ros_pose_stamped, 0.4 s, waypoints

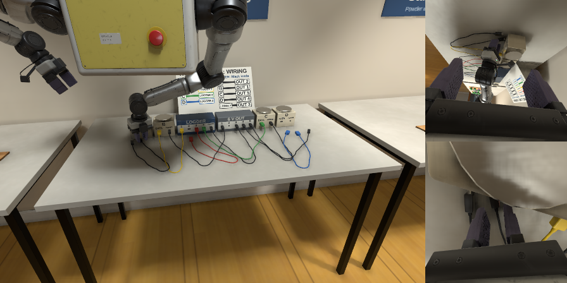R 280 147 772, 15 12 -98, 61 -79 0, 24. L 223 384 1029, 8 -46 -88, 99 17 0, 94. Base. Camera -706 -210 1270, 88 3 -47, 2 -100 -2
right_pose: {position: {x: 0.2803, y: 0.1465, z: 0.7716}, orientation: {x: -0.942, y: -0.323, z: -0.090, w: 0.031}}
right_gripper: {position: 0.0244}
left_pose: {position: {x: 0.2228, y: 0.3840, z: 1.0293}, orientation: {x: 0.625, y: 0.742, z: -0.155, w: 0.186}}
left_gripper: {position: 0.0940}
base: {forward: 0.0000, left: 0.0000, turn_left: 0.000}

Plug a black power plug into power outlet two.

right_pose: {position: {x: 0.2829, y: 0.1485, z: 0.7576}, orientation: {x: -0.942, y: -0.323, z: -0.090, w: 0.031}}
left_pose: {position: {x: 0.2227, y: 0.3841, z: 1.0294}, orientation: {x: 0.625, y: 0.742, z: -0.155, w: 0.186}}
